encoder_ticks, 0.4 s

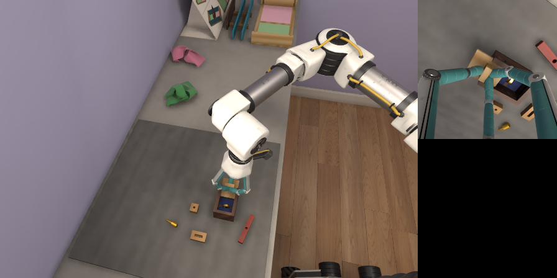R joints 106 53 -99 101 -91 87 146, 553 -227 64, 11 -7 -99, 14 99 -5, 7, tips 0 -13 199, 5 7 198, -5 6 197. Torso joints 279. Camera 548 173 846, 9 -59 -80, -99 -11 -3
3255,2646,926,3196,1009,3043,3710,7,0,-13,199,5,7,198,-5,6,197,279

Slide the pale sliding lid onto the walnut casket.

3252,2627,929,3190,1009,3043,3723,0,0,-1,195,-3,-2,194,2,-2,193,279
